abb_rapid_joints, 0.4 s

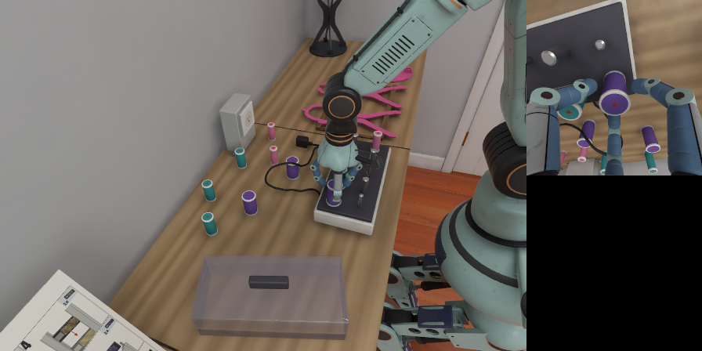R joints -8 -1 132 -3 37 -36, 307 47 110, 0 0 -100, 68 73 0, 49, tips 0 -33 147, 28 16 146, -28 16 146. Torso joints 155. Base. Camera 193 627 716, 34 -64 -69, -92 -39 -9
MoveAbsJ [-8.5,-0.6,131.9,-2.9,37.4,-36.5], vmax, fine, tool0;
g_MoveTo 49.1;
Set_thumb [0.0,-32.7,146.5];
Set_index [28.2,16.2,146.3];
Set_middle [-28.0,16.2,146.4];
Set_torso [155.0];
Set_base [0.0,0.0,0.0];

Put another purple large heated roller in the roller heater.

MoveAbsJ [-9.3,-0.6,124.3,-2.7,45.1,-39.0], vmax, fine, tool0;
g_MoveTo 49.9;
Set_thumb [0.0,-32.9,146.2];
Set_index [28.1,16.1,146.8];
Set_middle [-28.5,16.7,146.2];
Set_base [0.0,0.1,0.0];
